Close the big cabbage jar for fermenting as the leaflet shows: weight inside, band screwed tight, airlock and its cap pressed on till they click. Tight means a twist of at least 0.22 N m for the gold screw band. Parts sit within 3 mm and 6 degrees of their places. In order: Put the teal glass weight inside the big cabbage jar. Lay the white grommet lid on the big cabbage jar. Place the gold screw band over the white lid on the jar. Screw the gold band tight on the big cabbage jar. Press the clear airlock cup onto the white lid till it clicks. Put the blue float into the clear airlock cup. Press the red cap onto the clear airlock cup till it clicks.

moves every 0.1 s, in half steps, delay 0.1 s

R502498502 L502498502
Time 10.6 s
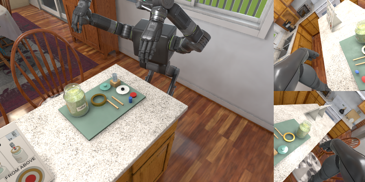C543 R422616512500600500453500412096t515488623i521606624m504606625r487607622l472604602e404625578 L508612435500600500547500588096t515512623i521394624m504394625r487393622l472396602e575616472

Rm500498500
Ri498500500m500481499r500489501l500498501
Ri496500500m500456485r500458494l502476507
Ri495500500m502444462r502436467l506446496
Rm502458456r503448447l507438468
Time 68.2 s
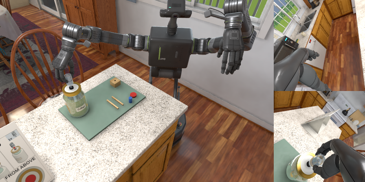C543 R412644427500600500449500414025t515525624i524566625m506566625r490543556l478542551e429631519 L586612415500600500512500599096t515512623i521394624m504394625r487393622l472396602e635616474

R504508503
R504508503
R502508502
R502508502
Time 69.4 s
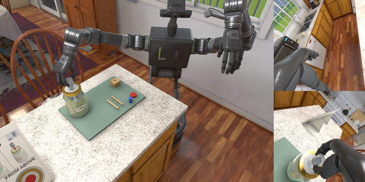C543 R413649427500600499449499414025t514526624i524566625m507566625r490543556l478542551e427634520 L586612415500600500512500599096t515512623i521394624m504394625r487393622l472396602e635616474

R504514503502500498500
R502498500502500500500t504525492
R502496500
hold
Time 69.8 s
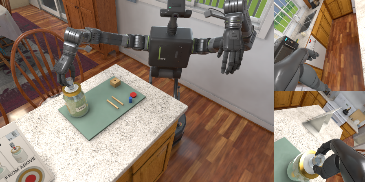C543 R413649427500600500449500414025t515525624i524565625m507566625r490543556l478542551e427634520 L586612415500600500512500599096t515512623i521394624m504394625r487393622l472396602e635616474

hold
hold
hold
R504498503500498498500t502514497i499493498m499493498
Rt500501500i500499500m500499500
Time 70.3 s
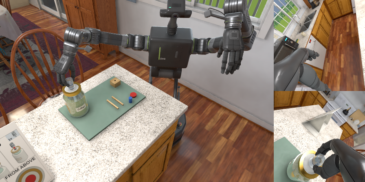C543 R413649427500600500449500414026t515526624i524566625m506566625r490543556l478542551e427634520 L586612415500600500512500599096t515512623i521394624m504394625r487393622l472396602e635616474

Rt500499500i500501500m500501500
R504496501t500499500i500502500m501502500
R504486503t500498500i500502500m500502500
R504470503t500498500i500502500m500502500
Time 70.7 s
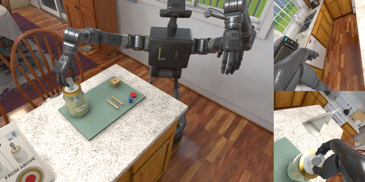C543 R413649427501600500449500414030t514523624i524568625m507568625r490543556l478542551e427634520 L586612415500600500512500599096t515512623i521394624m504394625r487393622l472396602e635616474

R509454504500502502500t500493500i500508500m500508500r500499502l500499501
R519450506t501495500r500498506l500499503
R535464509m500505500r500499504
R545484511r500498506l501499506
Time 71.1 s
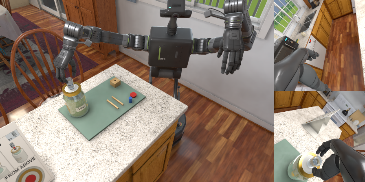C543 R416641428500600500449500414043t515518624i524576625m507576626r490542560l478541554e430630518 L586612415500600500512500599096t515512623i521394624m504394625r487393622l472396602e635616474

R533496509r500499505l501500503
Rl500500503
Rl500500502
Rr500500501
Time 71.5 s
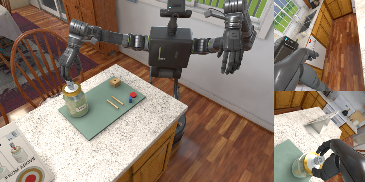C543 R420640429500600500449500414044t515517624i524576625m507576626r490540565l478540558e429630519 L586612415500600500512500599096t515512623i521394624m504394625r487393622l472396602e635616474

R504496503r500500501
hold
Rl501499501
R504496503
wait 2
Rt500499500i499502500m500499499
Rt500493501i498509501m499490495
Rt500483501i495519501m498477480
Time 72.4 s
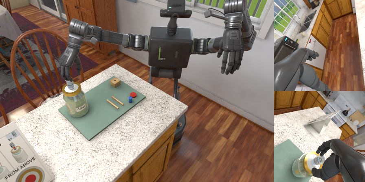C543 R420640429500600500449500414044t515517624i524577626m507575625r490540566l479539560e429630519 L586612415500600500512500599096t515512623i521394624m504394625r487393622l472396602e635616474

Rt500475499i494524499m499470462
Rt500477498i494520497m501479457
Ri495511497m501491470
Rm501499488
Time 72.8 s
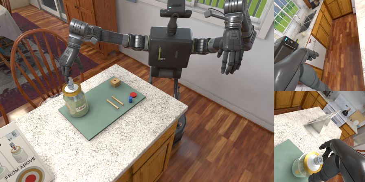C543 R420640429500600500449500414064t515494624i518601625m505545589r490540566l479539560e429630519 L586612415500600500512500599096t515512623i521394624m504394625r487393622l472396602e635616474

Rm500499496
hold
Rm500500498
hold
R507498504t500507502i500492502
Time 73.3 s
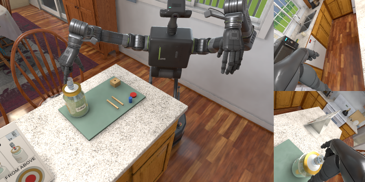C543 R420640429500600500449500414072t515488623i515606624m506544574r490540566l479539560e429630519 L586612415500600500512500599096t515512623i521394624m504394625r487393622l472396602e635616474

R529506508t500513502i500486502
R552516513t500515500i500484498
R577526520t500511498i500488494
R591534523t500508493i500490487
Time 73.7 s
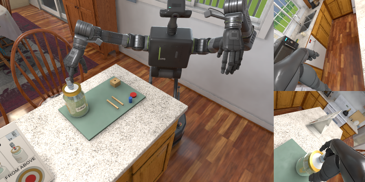C543 R429644431500600500449499414047t515503624i515587623m506544574r490540566l479539560e427631521 L586612415500600500512500599096t515512623i521394624m504394625r487393622l472396602e635616474

R601544525500502498500t500509487i501489485e494504511
R601550525t501510485i502490489
R601554525t501510488i502490494
R599560525t501512494i500495499
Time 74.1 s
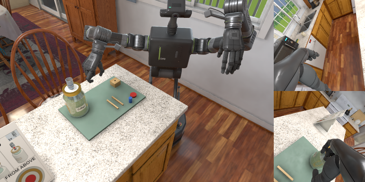C543 R450654436500600499448499415029t516515609i517574608m506544574r490540566l479539560e426633523 L586612415500600500512500599096t515512623i521394624m504394625r487393622l472396602e635616474

R597560524502502500500t500505498i500498499r500500499
R597560524t500502499i500498500r500499500
R599562525t500501499r500499500
R597564524500500498500t500502499r500500501e517492469
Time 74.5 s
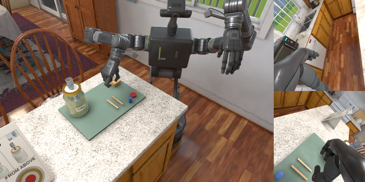C543 R469667441499600500447500415021t516521606i517571608m506544574r490540566l479539560e428633518 L586612415500600500512500599096t515512623i521394624m504394625r487393622l472396602e635616474

R589564523t500503500i500499500
R577562520500502500500t500503500i500496499r500501499
R554562513t501508498i502491497m500500497r500500497l500500498
R531558509t501500500i500499500m500499500r500500499l500501500
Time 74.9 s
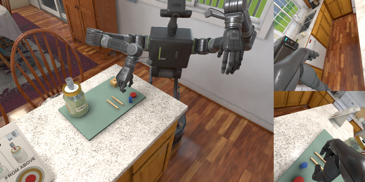C543 R485681445499600500446500416015t517525606i517566607m506544573r490540565l479539559e433633510 L586612415500600500512500599096t515512623i521394624m504394625r487393622l472396602e635616474

R511538504500500498500t500499501i499503501m500500501r500500501l500500501
Rl500500501
hold
Ri500501500
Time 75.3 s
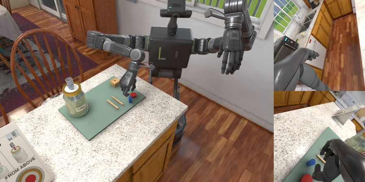C543 R486686445500600500446500416017t517525607i517569608m506544574r490540566l479539560e433634509 L586612415500600500512500599096t515512623i521394624m504394625r487393622l472396602e635616474

hold
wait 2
R500500502
R498500502
hold
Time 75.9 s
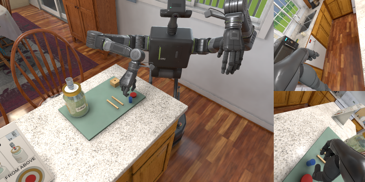C543 R486686445500600500446500416017t517524607i517570608m506544574r490540566l479539560e432635509 L586612415500600500512500599096t515512623i521394624m504394625r487393622l472396602e635616474

hold
hold
R502512500
R502526500
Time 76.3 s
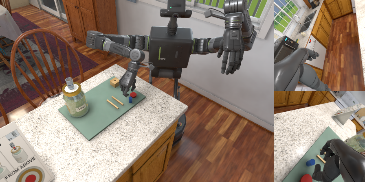C543 R486686445500600500446500416017t517524607i517570608m506544574r490540566l479539560e432635509 L586612415500600500512500599096t515512623i521394624m504394625r487393622l472396602e635616474

R502536502
R502534502t501503499i500497500
R502530502t501505499i501495500
R502522502t501505500
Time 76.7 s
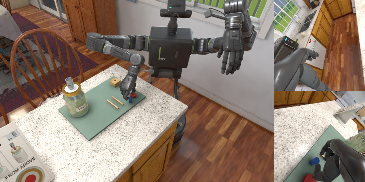C543 R486694445500600500446500416015t517526606i517568608m506544574r490540566l479539560e432637508 L586612415500600500512500599096t515512623i521394624m504394625r487393622l472396602e635616474

Ri500495500
R502502502i500495500
Rt500501500i500495500
Rt500502500i501495500
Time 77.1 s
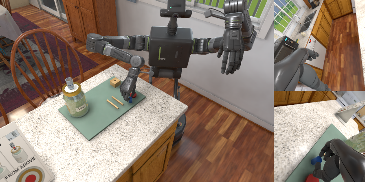C543 R486696445500600500446500416008t518530607i518562608m506544574r490540566l479539560e432639507 L586612415500600500512500599096t515512623i521394624m504394625r487393622l472396602e635616474

Rt500499499i500499499
Rt500502498i500497498m500500498r500500498l500500499
Rt500503498i500497498m500500497r500500497l500500497
Rt500505498i501496498m500500497
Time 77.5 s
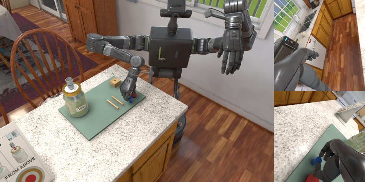C543 R486696445500600500446500416008t518530606i518562608m506544573r490540565l478539558e432639507 L586612415500600500512500599096t515512623i521394624m504394625r487393622l472396602e635616474

Ri501494498m500500497r500500497
R500486500m500500497r500500497l501501498e504486503
R500464500t500505498i501493497m500500497l501501498
R490440500m500500497r500500497l501501498
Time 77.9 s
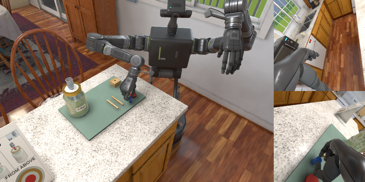C543 R486693445500600500446500416007t518530607i518562608m506544569r490540561l479540555e432636508 L586612415500600500512500599096t515512623i521394624m504394625r487393622l472396602e635616474

R468426495
R443420488m500500497r500501497l500500498
R424422484
R412424481m500500497r500501498l500500498
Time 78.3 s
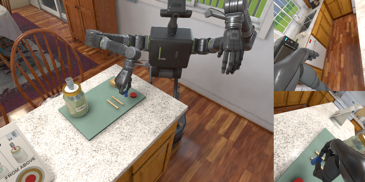C543 R476678442500600500446500416007t517530607i518562608m506544566r490541558l479540553e429635515 L586612415500600500512500599096t515512623i521394624m504394625r487393622l472396602e635616474

R410426481
R410426481m500501498r499501498l500501498
R410426481e493492525
R410426481
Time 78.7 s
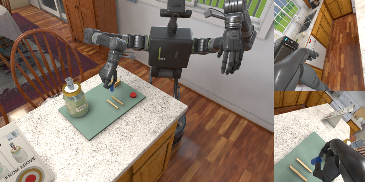C543 R457663438501600500446501416008t517530607i518562608m506545563r490542556l478541551e426635522 L586612415500600500512500599096t515512623i521394624m504394625r487393622l472396602e635616474

R408428481
R408430481
R408430481
R408430481
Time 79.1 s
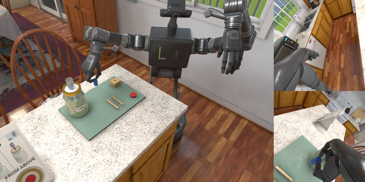C543 R437649433501600501446501416008t517530607i518562608m506545563r490542556l478541551e427632523 L586612415500600500512500599096t515512623i521394624m504394625r487393622l472396602e635616474

R410430481
R414434482
R418440483
R432462484
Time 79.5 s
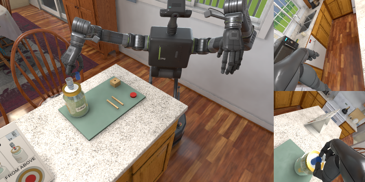C543 R419636429501600501446501416008t517530607i518562608m506545563r490542556l478541551e431628517 L586612415500600500512500599096t515512623i521394624m504394625r487393622l472396602e635616474

R455492489
R478510495
hold
R502500502
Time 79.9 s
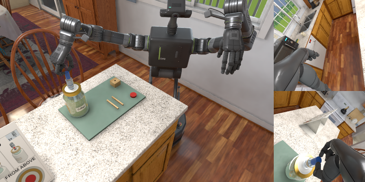C543 R412636428501600500446501416008t517530607i518562608m506545563r490542556l478541551e432628516 L586612415500600500512500599096t515512623i521394624m504394625r487393622l472396602e635616474

hold
hold
hold
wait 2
R505496503
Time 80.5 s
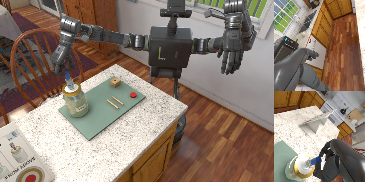C543 R412636428500600500446500416008t517530607i518562608m506545563r490542556l478541551e432628516 L586612415500600500512500599096t515512623i521394624m504394625r487393622l472396602e635616474

hold
hold
hold
R502500500501500496500
R502506498503500495500
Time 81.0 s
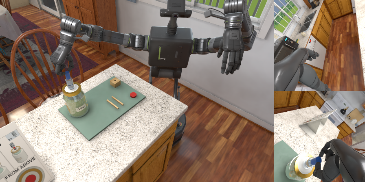C543 R412636428500600500446500416008t517530607i518562608m506545563r490542556l478541551e432628515 L586612415500600500512500599096t515512623i521394624m504394625r487393622l472396602e635616474

R502510498503500495500
R504512501
R504518503
R503522505
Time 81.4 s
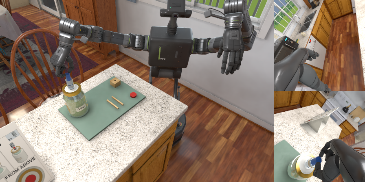C543 R412639427504600502446504416008t517530607i518562608m506545563r490542556l478541551e431629515 L586612415500600500512500599096t515512623i521394624m504394625r487393622l472396602e635616474

R502524502e491508512
R502522502
R504516503
R504512503
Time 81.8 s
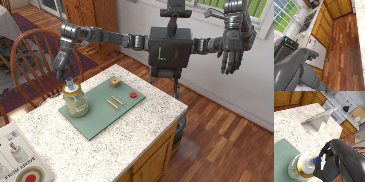C543 R412644427504600502446503416008t517530607i518562608m506545563r490542556l478541551e430631517 L586612415500600500512500599096t515512623i521394624m504394625r487393622l472396602e635616474

R502506502
hold
hold
hold
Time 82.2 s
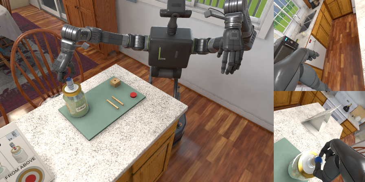C543 R412646427504600502446503416008t517530607i518562608m506545563r490542556l478541551e429631518 L586612415500600500512500599096t515512623i521394624m504394625r487393622l472396602e635616474

Rt500503498i501496498r500501500
Rt499500500i500499500r500500499
R504496503500498500500t500499500i500501500r500499500
R504494503t500498500i500502500r500499500
R502484502t500497500i499503500
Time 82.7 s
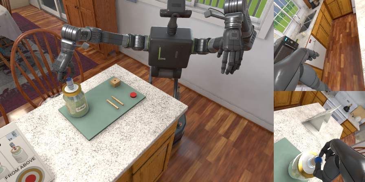C543 R412646427504600502447504415009t517529607i518562608m506545563r490541556l478541551e429631518 L586612415500600500512500599096t515512623i521394624m504394625r487393622l472396602e635616474

R504474503500502502500t500494500i499507500m500499504r500499502l501498502
R513466505t500496500m500500506r500500505l500498505
R523466509497502504500t500498499m500500506r500499505l500499504
R534476513497500505500m500500506l500500503
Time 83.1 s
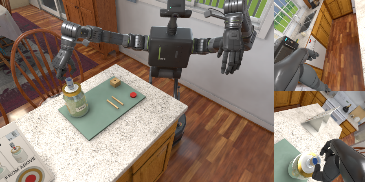C543 R414640428502600501446502416017t517525607i517569608m506544568r490541560l478539555e431629517 L586612415500600500512500599096t515512623i521394624m504394625r487393622l472396602e635616474

R539490518497500505500m500499505r500500505l501500502
R530496514m500499504
R513498507l500500502
Rm500500501r500500502l500500502
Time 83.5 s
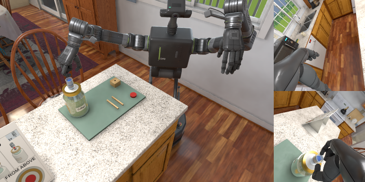C543 R419639430500600500446500416017t517525606i517569608m506543574r490540565l479539557e429629520 L586612415500600500512500599096t515512623i521394624m504394625r487393622l472396602e635616474

hold
Rl501500502
R502496509t499495500i499505499
R500498520t498489503i498511502
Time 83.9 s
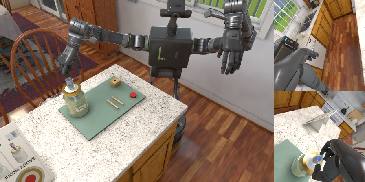C543 R419639430500600500446500416018t517524606i517570608m506543574r490540566l479539559e429629520 L586612415500600500512500599096t515512623i521394624m504394625r487393622l472396602e635616474

R496498530t497485510i498515510
R494498529
R497498522
Rt500498503
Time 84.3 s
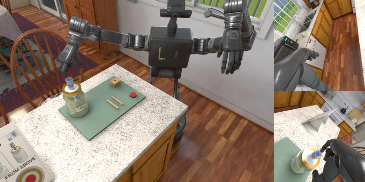C543 R418640436500600500446500416040t514509616i515585618m506543574r490540566l479539560e427631524 L586612415500600500512500599096t515512623i521394624m504394625r487393622l472396602e635616474

Rt500499502
Rt501499501
hold
hold
hold
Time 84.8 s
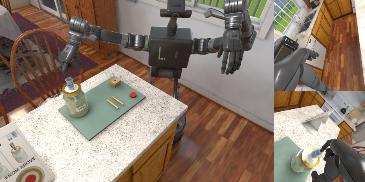C543 R418640436500600500446500416041t515508617i515585618m506543574r490540566l479539560e427631524 L586612415500600500512500599096t515512623i521394624m504394625r487393622l472396602e635616474

hold
R504508503491500506500
R505520505481500514500
R503528507476500517500
R503526505476500515500
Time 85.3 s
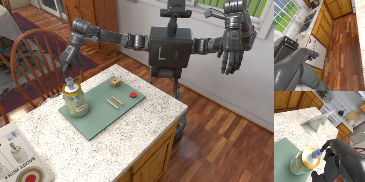C543 R418642435495600494446492416041t515508617i515585618m506543574r490540566l479539560e424634528 L586612415500600500512500599096t515512623i521394624m504394625r487393622l472396602e635616474

R504522503486500509500
R506514501
R504508501
hold
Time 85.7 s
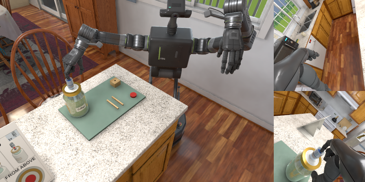C543 R418647435488598483447479418041t515508617i515585618m506543574r490540566l479539560e421640533 L586612415500600500512500599096t515512623i521394624m504394625r487393622l472396602e635616474

R502500502
hold
hold
hold
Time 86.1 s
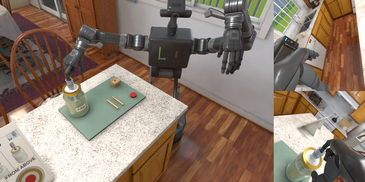C543 R418647435488598483447479418042t515508617i515585618m506543574r490540566l479539560e421640533 L586612415500600500512500599096t515512623i521394624m504394625r487393622l472396602e635616474

R500498502500500500500i500500501
hold
R497498504
hold
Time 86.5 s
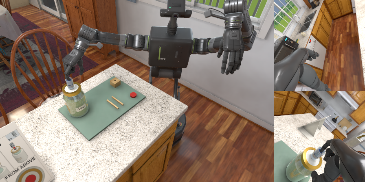C543 R418647435488598482447479418042t515508617i515586618m506543574r490540566l479539560e421640533 L586612415500600500512500599096t515512623i521394624m504394625r487393622l472396602e635616474

R500496502
R500490502502500498500
R500476500508500493500
R502464500515500489500
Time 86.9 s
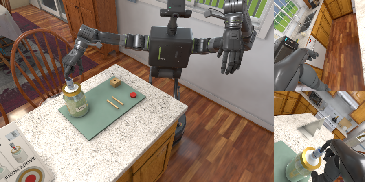C543 R417647436489598484447481417042t515508617i515586619m506543574r490540566l479539560e421639532 L586612415500600500512500599096t515512623i521394624m504394625r487393622l472396602e635616474

R512458501523500486500
R518460500526500485500
R515472499517500489500i500500499
hold
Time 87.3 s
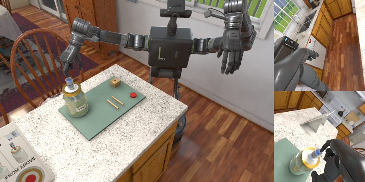C543 R419639436499600499446499416042t515508617i515586619m506543574r490540566l479539560e427631524 L586612415500600500512500599096t515512623i521394624m504394625r487393622l472396602e635616474

hold
hold
hold
hold
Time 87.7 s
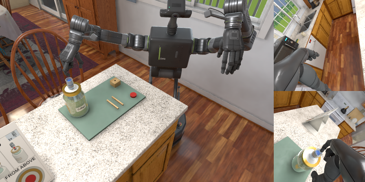C543 R419639436500600500446500416042t515508617i515585618m506543574r490540566l479539560e427631524 L586612415500600500512500599096t515512623i521394624m504394625r487393622l472396602e635616474

Rt515508502i500509501m500500506r500500501
Rt542527498i503528498m498510532r500500517l500499506
Rt555549485i507542491m497553551r496527548l497507528
Rt543566468i509542483m498597530r492578547l487539544
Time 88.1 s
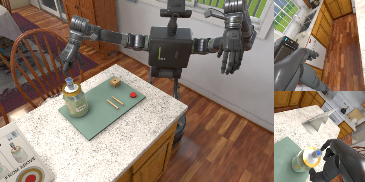C543 R419639436500600500446500416038t543522619i516604618m506546594r490539576l479538563e427631524 L586612415500600500512500599096t515512623i521394624m504394625r487393622l472396602e635616474

Rt509569460i508527485m500599496r493598517l480577524
Rt484552468i505513490r496576488l481572501
R504496503t488525482i503507494m501513491r500533482l494546483
Rt490506498i502500500m500493505r500510492l501511492
